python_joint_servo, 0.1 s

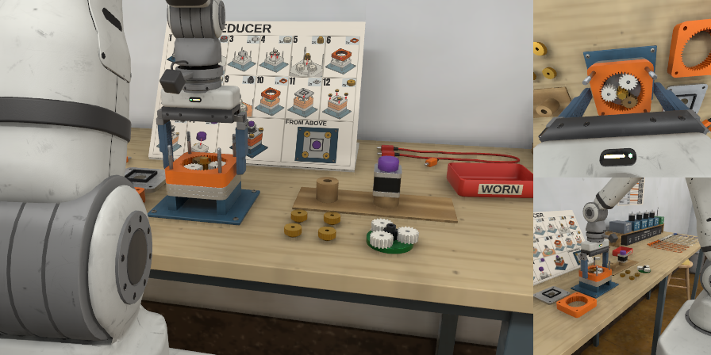R joints -6 17 118 0 46 6, 499 48 72, 0 0 -100, 0 100 0, 110. Torso joints 405. Base. Camera -222 -220 334, 91 21 -35, 22 -97 -1
arm.servo_j([-0.108, 0.292, 2.054, 0.005, 0.799, 0.101])
arm.gripper.move(0.110)
torso.move(0.405)
base.move(0.000, 0.000, 0.000)

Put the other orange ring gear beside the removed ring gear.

arm.servo_j([-0.108, 0.298, 2.059, 0.005, 0.787, 0.101])
